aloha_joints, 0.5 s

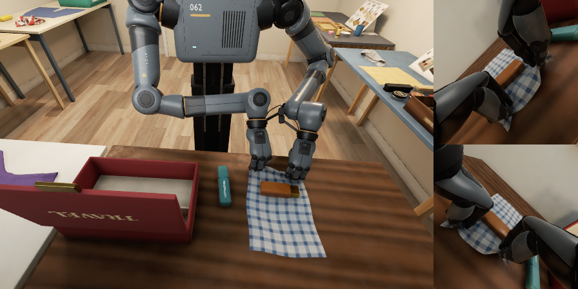R joints 35 10 -81 101 -2 -93 90, 404 133 49, 0 1 -100, 100 1 0, 0, tips 16 37 125, 24 50 125, 6 49 125, -13 48 121. L joints -18 52 -25 126 21 -48 24, 419 244 17, 0 0 -100, -94 35 0, 1, tips 16 -32 124, 24 -50 125, 6 -49 125, -13 -48 121. Torso joints 755. Base. Camera 852 -60 582, -72 7 -69, 7 100 3
[-0.306, 0.909, -0.442, 2.204, 0.363, -0.837, 0.417, 0.01, 0.016, -0.032, 0.124, 0.024, -0.050, 0.125, 0.006, -0.049, 0.125, -0.013, -0.048, 0.121, 0.616, 0.178, -1.408, 1.757, -0.030, -1.625, 1.579, 0.00, 0.016, 0.037, 0.125, 0.024, 0.050, 0.125, 0.006, 0.049, 0.125, -0.013, 0.048, 0.121, 0.755, 0.000, 0.000, 0.000]

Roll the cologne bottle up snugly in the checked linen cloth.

[-0.335, 0.944, -0.405, 2.219, 0.400, -0.814, 0.407, 0.00, 0.017, -0.045, 0.121, 0.024, -0.046, 0.123, 0.006, -0.046, 0.124, -0.013, -0.048, 0.121, 0.617, 0.176, -1.408, 1.755, -0.029, -1.626, 1.579, 0.00, 0.019, 0.061, 0.115, 0.023, 0.037, 0.119, 0.006, 0.042, 0.121, -0.013, 0.048, 0.121, 0.755, 0.000, 0.000, 0.000]
